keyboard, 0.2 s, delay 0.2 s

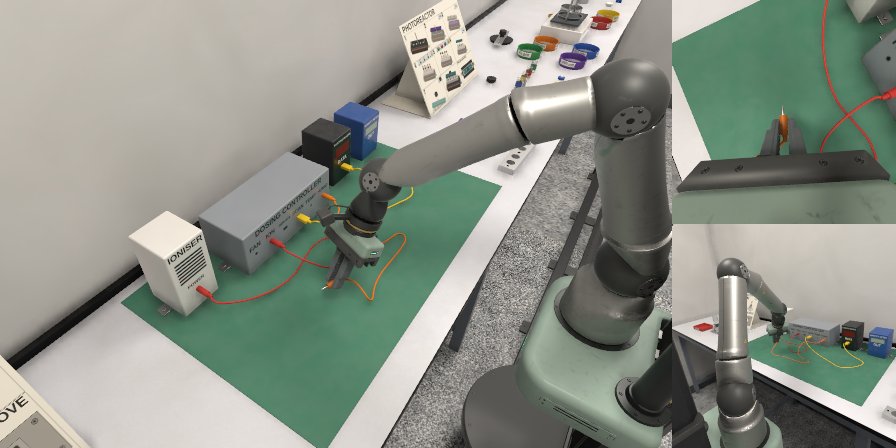R -1 662 561, -36 90 -24, -57 0 82, 11. Base. Camera 1525, 0 68 74, 100 0 0

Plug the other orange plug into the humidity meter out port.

> d16 r2 w46 e7 x11
